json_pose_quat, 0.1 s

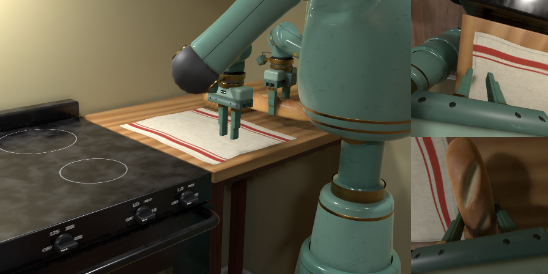R 341 -191 52, 1 0 -100, -2 -100 0, 59. L 297 123 62, 0 0 -100, 99 -17 0, 28. Base. Camera -438 1175 472, 58 -75 -31, -79 -62 2
{"right": {"position": [0.341, -0.191, 0.052], "rotation": [0.001, -1.000, 0.010, -0.003], "gripper": 0.059}, "left": {"position": [0.297, 0.123, 0.062], "rotation": [0.001, 0.765, 0.644, 0.000], "gripper": 0.028}, "base": [0.000, 0.000, 0.000]}

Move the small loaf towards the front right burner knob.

{"right": {"position": [0.345, -0.178, 0.058], "rotation": [0.001, -1.000, -0.030, -0.003], "gripper": 0.056}}
